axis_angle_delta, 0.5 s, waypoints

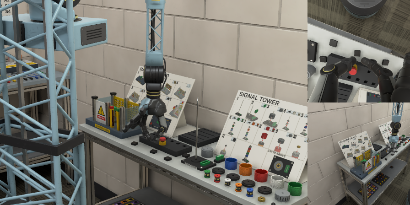R 584 -69 77, -1 1 -100, 6 100 1, 12, tips 0 -19 175, 30 125 157, 0 17 178, -30 124 158. Camera -1179 -1018 802, 85 45 -28, 47 -88 0

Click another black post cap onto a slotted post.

position: 0.0 -0.4 -4.4; rotation: -0.89 -0.45 -0.04 0.5; gripper: 1.3; thumb: 0.0 0.0 0.0; index: 0.0 0.0 0.1; middle: 0.0 -0.1 0.0; ring: 0.0 0.1 0.0
